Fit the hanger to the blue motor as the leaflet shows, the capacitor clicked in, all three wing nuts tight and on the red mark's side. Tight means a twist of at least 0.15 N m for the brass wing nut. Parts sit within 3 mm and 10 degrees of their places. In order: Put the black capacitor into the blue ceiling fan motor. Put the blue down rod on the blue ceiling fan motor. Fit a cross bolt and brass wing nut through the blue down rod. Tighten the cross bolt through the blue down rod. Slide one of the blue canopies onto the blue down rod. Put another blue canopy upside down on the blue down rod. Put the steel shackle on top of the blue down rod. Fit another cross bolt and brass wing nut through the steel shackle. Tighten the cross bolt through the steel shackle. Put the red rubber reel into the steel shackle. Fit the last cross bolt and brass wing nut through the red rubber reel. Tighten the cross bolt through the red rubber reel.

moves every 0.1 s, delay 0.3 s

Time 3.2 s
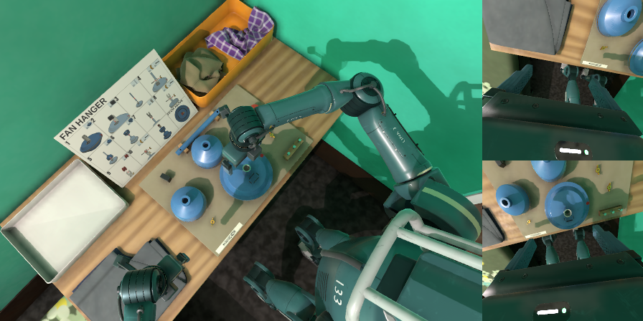C573 R498691312500600500568500573110e568651338 L449700233501600500568500573110e466626161

B521539490
B520537490
B519537491
B519535491
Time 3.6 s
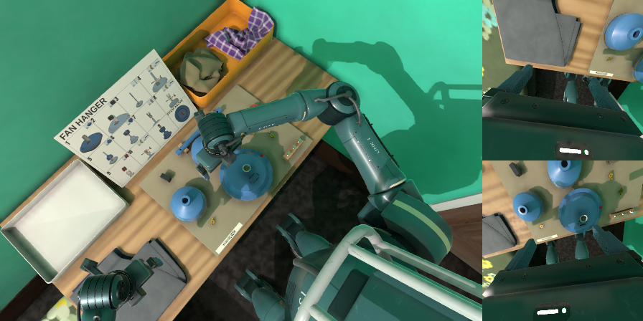C573 R483691308500600500570500571110e554651332 L432700230501600500570500571110e446626159

B518534491
B517531492
B516530492
B515528493
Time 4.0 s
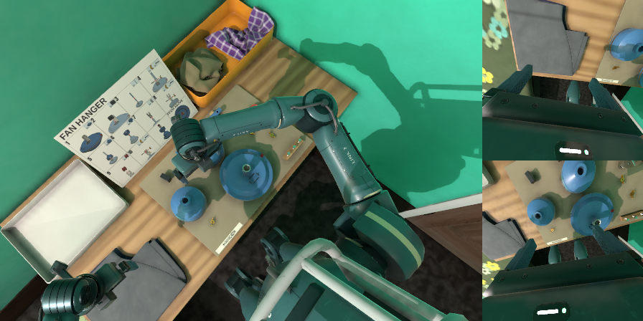C573 R469691305500600500572500569110e540651327 L416700229501600500572500569110e427626157

B514527493
B513525494
B512522494
B511520495
